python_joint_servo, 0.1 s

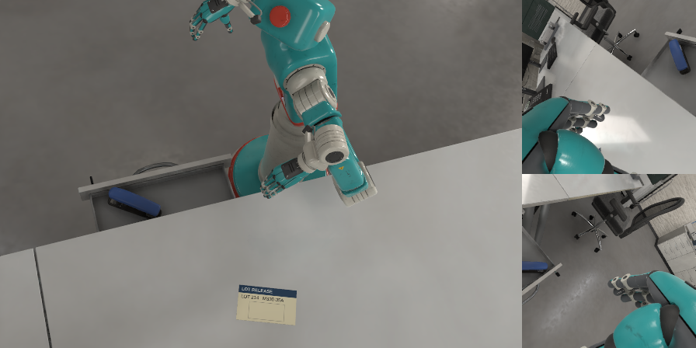R joints 156 4 -69 70 -83 115 -110, 299 30 1018, 0 0 -100, 100 0 0, 63, tips 10 -8 81, 14 69 82, 3 70 83, -8 70 80, -19 69 68. L joints -25 79 102 113 98 -115 15, 233 343 887, -1 -1 -100, -100 -1 1, 63, tips 10 8 81, 14 -69 82, 3 -70 83, -8 -70 80, -19 -69 68. Torso joints 108. Camera 569 812 1978, -24 -40 -88, -94 31 12
right.servo_j([2.722, 0.076, -1.203, 1.225, -1.442, 2.016, -1.916])
right.gripper.move(0.063)
right.move_thumb(0.010, -0.008, 0.081)
right.move_index(0.014, 0.069, 0.082)
right.move_middle(0.003, 0.070, 0.083)
right.move_ring(-0.008, 0.070, 0.080)
right.move_little(-0.019, 0.069, 0.068)
left.servo_j([-0.428, 1.384, 1.782, 1.978, 1.713, -2.014, 0.259])
left.gripper.move(0.063)
left.move_thumb(0.010, 0.008, 0.081)
left.move_index(0.014, -0.069, 0.082)
left.move_middle(0.003, -0.070, 0.083)
left.move_ring(-0.008, -0.070, 0.080)
left.move_little(-0.019, -0.069, 0.068)
torso.move(0.108)

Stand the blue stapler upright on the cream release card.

right.servo_j([2.718, 0.074, -1.196, 1.223, -1.449, 2.021, -1.916])
left.servo_j([-0.352, 1.380, 1.683, 1.986, 1.693, -2.001, 0.293])
